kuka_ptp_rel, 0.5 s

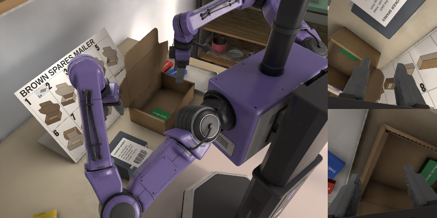R joints 114 15 82 106 -42 -91 58, 382 59 118, 2 11 -99, -84 55 4, 67. L joints 144 113 76 132 -3 -152 58, 297 385 194, 16 -28 -95, 62 77 -12, 40. Torso joints 629. Base. Camera -251 582 794, 56 -39 -73, -59 -80 -2

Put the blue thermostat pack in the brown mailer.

R: PTP_REL {A1 -8.97, A2 11.80, A3 3.97, A4 -1.97, A5 -3.57, A6 -3.56, A7 -30.25}
R: GRIP(62.6)
L: PTP_REL {A1 -0.02, A2 -0.08, A3 0.06, A4 -0.03, A5 0.06, A6 0.00, A7 0.05}
